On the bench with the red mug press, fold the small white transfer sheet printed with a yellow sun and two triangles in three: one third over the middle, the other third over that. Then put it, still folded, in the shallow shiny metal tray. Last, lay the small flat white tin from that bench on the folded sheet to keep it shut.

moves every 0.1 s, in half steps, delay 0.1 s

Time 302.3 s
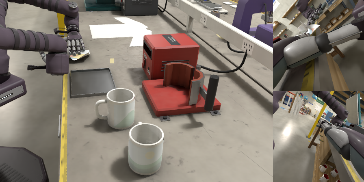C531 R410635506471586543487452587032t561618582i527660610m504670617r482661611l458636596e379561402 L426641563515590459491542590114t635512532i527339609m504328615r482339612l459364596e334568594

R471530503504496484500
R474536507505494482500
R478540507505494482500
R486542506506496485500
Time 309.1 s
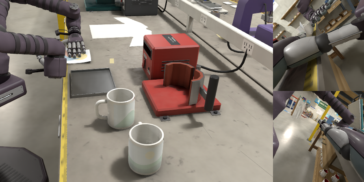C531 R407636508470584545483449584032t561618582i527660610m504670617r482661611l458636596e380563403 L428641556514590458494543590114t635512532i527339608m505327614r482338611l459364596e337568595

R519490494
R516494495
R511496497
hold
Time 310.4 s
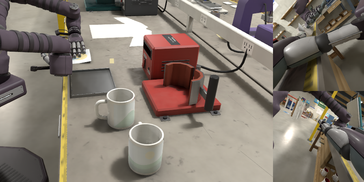C531 R411634507468584544484450585032t561618582i527660610m504670617r482661611l459636596e381564404 L428642556514590458494543590114t635512532i527338607m505327614r482338611l459364596e337568595

R514498491
R515498490496500503500
R513498489496500503500
R514500487495502502500l500500501
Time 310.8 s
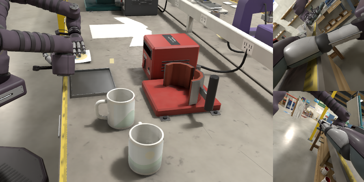C531 R414634505466584542485451586032t561618582i527660610m504670617r482661611l459636595e381564405 L428642556514590458494543590114t635512532i527338608m505327614r482338611l459364596e337568595

R512500486495502502500
R507500486495504502500
R506500485
R502500488496504503500
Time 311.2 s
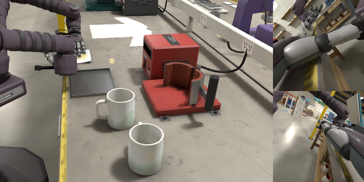C531 R415634504466585541486453587032t561618582i527660610m504670617r482661611l459637596e381564406 L428642556514590458494543590114t635512532i527338608m505327614r482338611l459364596e337568595

R501500489
R501500494
hold
hold
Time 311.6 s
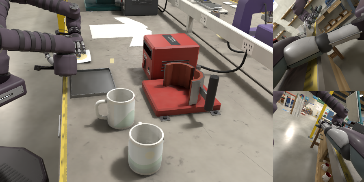C531 R416634502466585540488454588032t561618582i527660610m504670617r482661611l459636596e381563405 L428642556514590458494543590114t635512532i527338608m505327614r482338611l459364596e337568595

hold
hold
R496498498496500503500
R497498496495500506500
R496496495491502509500
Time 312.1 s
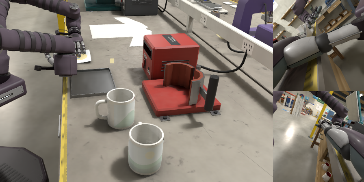C531 R416634502465585539489455589032t561618582i527660610m504670617r482661611l459636596e381563406 L428642556514590458494543590114t635512532i527338608m505327614r482338611l459364596e337568595

R496494495487504511500
R491494495485506515500
R488496496485508515500
R488498496488508514500
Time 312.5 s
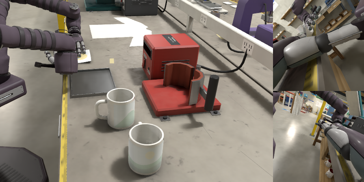C531 R415633501461585535493460591032t561618582i527660610m504670617r482661611l459636596e381561407 L428642556514590458494543590114t635512532i527338608m505327614r482338611l459364596e337568595

R491498495492508511500
R495498497494506508500
hold
hold
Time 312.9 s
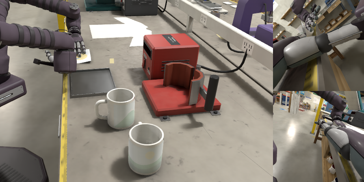C531 R414633501457584532499464593032t561618582i527660610m504670617r482661611l460638595e380559408 L428642556514590459494543590114t635512532i527338608m505327614r482338611l459364596e337568595

Rl499498502
Rl498497502
Rl498497503
Rl498497503
R499502497
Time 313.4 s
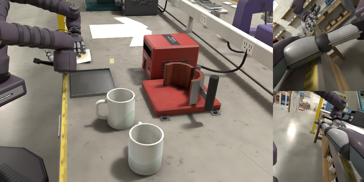C531 R414633501457584532499464593032t561618582i527660610m504670617r482661611l459637595e380559408 L428642556514590459494543590114t635512532i527338608m505327614r482338611l459364596e337568595

R499504497l498497503
R499506497l498497504
hold
Rl498496504
hold
R499506497l498495504
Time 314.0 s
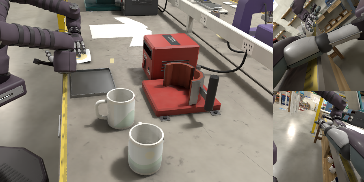C531 R414633501457584532499464593032t561618582i527660610m504670617r482661611l459637595e380559408 L428642556514590459494543590114t635512532i527339608m505327614r482338611l459364596e337568595

hold
Rl498495505
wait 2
Rl497495506 L499500502
R499506497 L498496504
L496496512
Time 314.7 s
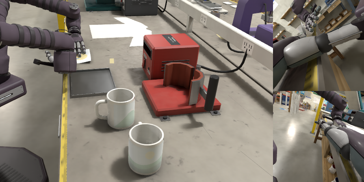C531 R414633501457584532498463593032t561618582i527660610m504670617r482661611l459637595e380559408 L428641556514590459493542590114t635512532i526339608m505327614r482338611l459364596e337568595

L496496520
Rl497494506 L495496531
L495494540
L496492546
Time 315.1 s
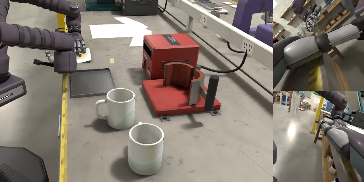C531 R414634501457584532498463593032t561618582i527660610m504670617r482661611l458637595e380559408 L428641559513591460493541591114t635512532i526339608m505328615r482339612l459364596e337567594

R498506495 L497490544
Rl498494506 L505482539
L512476529
L522478518
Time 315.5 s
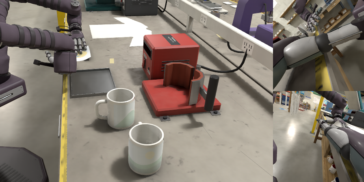C531 R414634501457584533498463593032t561618582i527660610m504670617r482661611l457635597e380560408 L428639565513591460493541591114t635512532i526340610m505329616r482340613l459364596e337568594

R499506497 L528484510
Rl500495504 L531492505
Rl500496504 L530498502
R496506498 L498498499
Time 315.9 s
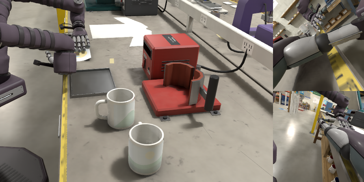C531 R414634501457584533499463593032t561618582i527660610m504670617r482661611l458635597e380560408 L432637567513591460493541591114t635512532i527340610m505329616r482340613l459364596e340568595

L488498498
hold
hold
Rl499496504
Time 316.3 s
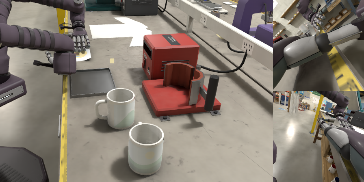C531 R414634501457584533499463593032t561618582i527660610m504670617r482661611l459636596e380560408 L432637567513591460493541591114t635512532i527340610m505329616r482340613l459364596e340568595

hold
L501500498
R496506498 L507500499
L513504498
L517508498
L515510497
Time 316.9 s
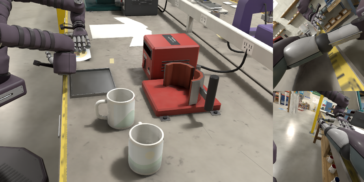C531 R414634501458584533499463593032t561618582i527660610m504670617r482661611l459636596e380560408 L432637567513591460493541591114t635512532i527340610m505329616r482340613l459364596e340568596

L512512499
R496506498 L506510501
hold
hold
